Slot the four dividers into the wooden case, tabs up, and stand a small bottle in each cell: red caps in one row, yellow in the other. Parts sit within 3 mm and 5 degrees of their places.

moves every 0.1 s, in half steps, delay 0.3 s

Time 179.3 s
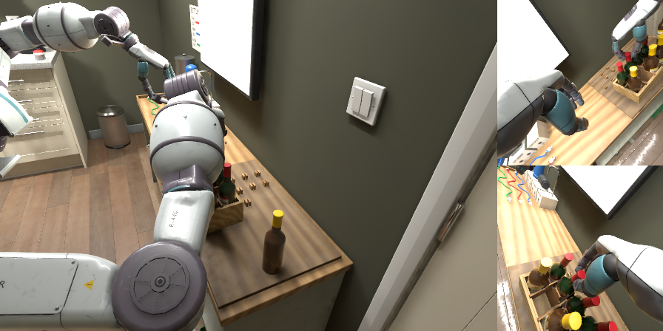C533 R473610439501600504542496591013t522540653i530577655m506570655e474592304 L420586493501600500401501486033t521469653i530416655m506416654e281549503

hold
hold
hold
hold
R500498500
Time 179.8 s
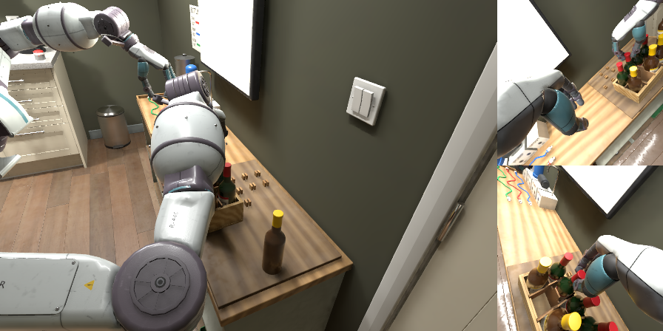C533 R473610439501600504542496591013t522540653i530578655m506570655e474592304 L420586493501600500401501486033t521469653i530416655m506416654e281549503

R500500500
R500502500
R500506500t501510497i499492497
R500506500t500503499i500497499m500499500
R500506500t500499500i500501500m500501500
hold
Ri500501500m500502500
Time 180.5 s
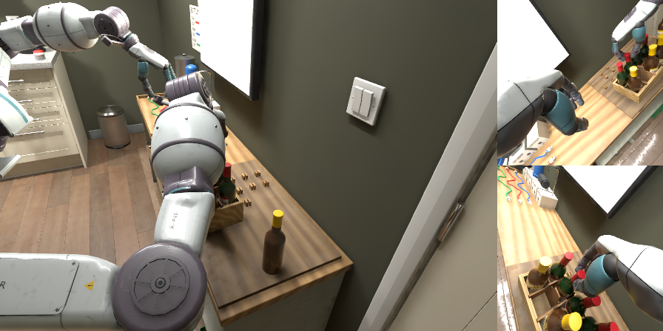C533 R473611439501600504542496591013t522540653i530578655m506570655e474593303 L420586493501600500401501486033t521469653i530416655m506416654e281549503

Rt500499500i500501500m500502500
Rt500497500i500503500m500503500
Rt500493500i500507500m500508500
Rt500491500m500512500
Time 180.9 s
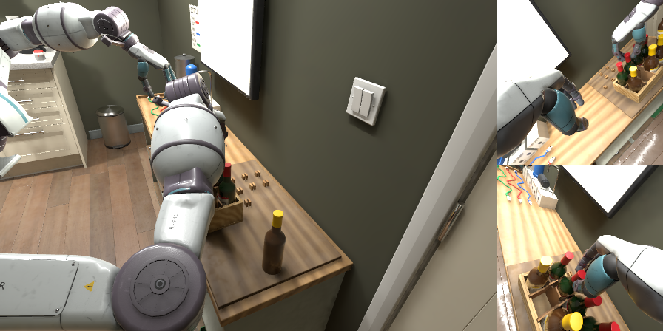C533 R473612439501600504542496591016t522538653i530579655m506571655e474593303 L420586493501600500401501486033t521469653i530416655m506416654e281549502

Rt500493500i500503500m500509500
Rt500499500i500499500m500505500
R500492500t500502500
R498480500
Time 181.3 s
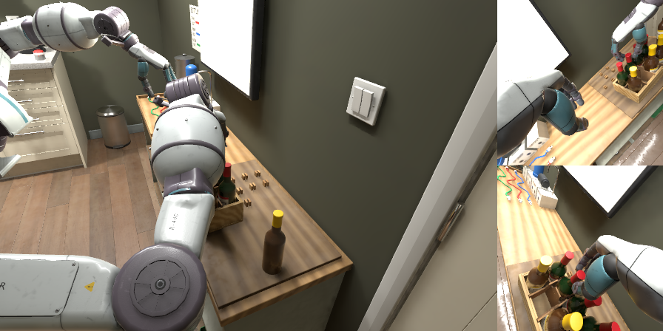C533 R473612439501600504542496591030t521532653i530585655m506579655e474593303 L420586493501600500401501486033t521469653i530416655m506416654e281549503

R498468500
R500462500i500501500m500501500
R506462490t500499500
R513466478
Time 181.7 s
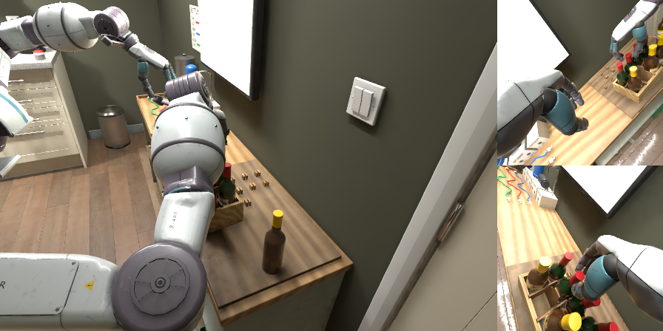C533 R473610439501600504542496591033t522531653i530584655m506584655e474592304 L420586493501600500401501486033t521469653i530416655m506416654e281549503

R526470454500502500500
R539470435500504500500
R550472419
R553480415500502500500
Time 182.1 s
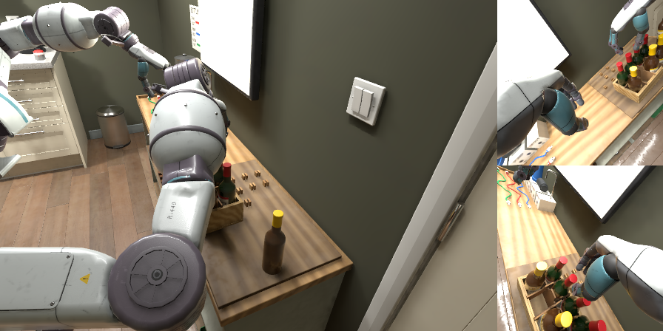C533 R475602437501600504542496590034t522531653i530585655m506585655e474587303 L420586494501600500401501486033t521469653i530416655m506416654e281549503

R556492412500502500500
R558500411500504500500
R561506413
R559508413498504500500
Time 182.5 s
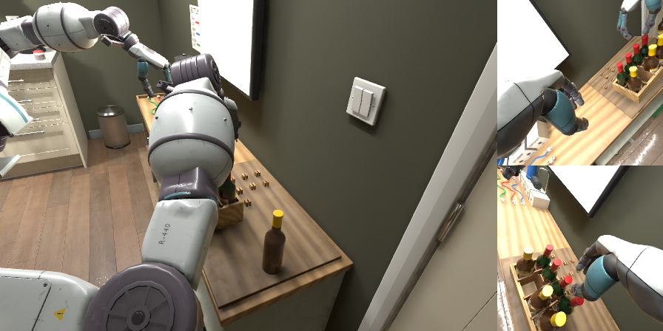C533 R486596419502600505544495589035t522530653i530585655m506585655e474586284 L420586493501600500401501486033t521469653i530416655m506416654e281549502

R559508413
R556510412
R558510411500504498500
R556510412
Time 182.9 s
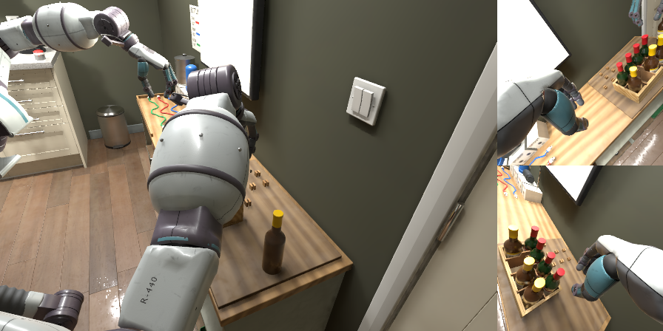C533 R497597402502600505546495588035t522530653i530585655m506585655e472588272 L420586493501600500401501486033t521469653i530416655m506416654e281549502

R551508415500504500500
R547508422
R539506435498502500500
R532504449
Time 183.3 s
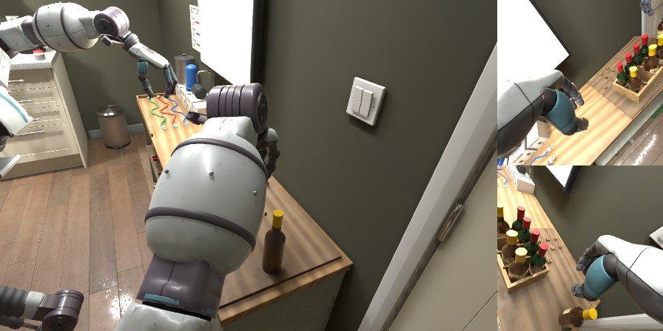C533 R510600381503600505548495587035t521530653i530585655m506585655e466591254 L420586493501600500401501486033t521469653i530416655m506416654e281549502

R520502466
R513502478
R505502488500502500500
R503500495
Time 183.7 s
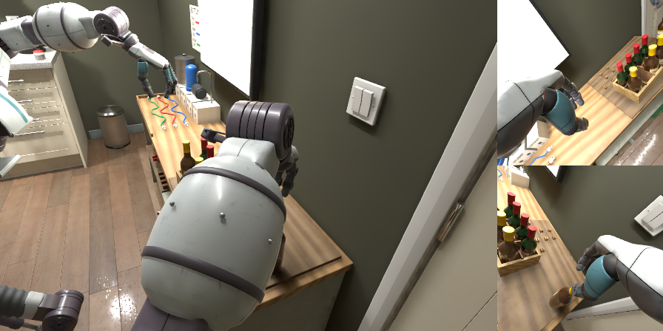C533 R517601369502600504550495587035t521530653i530585655m506585655e464592248 L420586493501600500401501486033t521469653i530416655m506416654e281549502

hold
hold
hold
R500510500
